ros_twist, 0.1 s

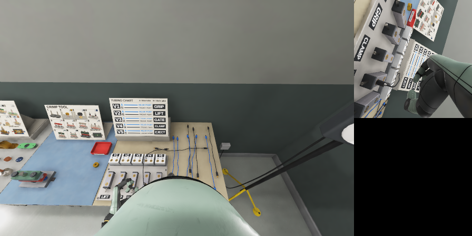R 275 227 152, 67 -66 -34, 72 69 8, 13, tips 22 34 129, 23 79 131, 8 52 89, -13 48 80. Base. Head 0 49. Camera 108 0 903, 66 0 -75, 0 -100 0

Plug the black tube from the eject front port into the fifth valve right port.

twist: {linear: {x: 0.014, y: -0.010, z: 0.070}, angular: {x: 0.63, y: 0.18, z: -0.15}}
gripper: {position: 0.013}
thumb: {thumb_x: 0.000, thumb_y: 0.000, thumb_z: 0.000}
index: {index_x: 0.000, index_y: 0.000, index_z: 0.000}
middle: {middle_x: 0.000, middle_y: 0.000, middle_z: 0.000}
ring: {ring_x: 0.000, ring_y: 0.000, ring_z: 0.000}
cmd_vel: {linear: {x: 0.000, y: 0.000}, angular: {z: 0.00}}
head: {pan: 0.00, tilt: 0.00}
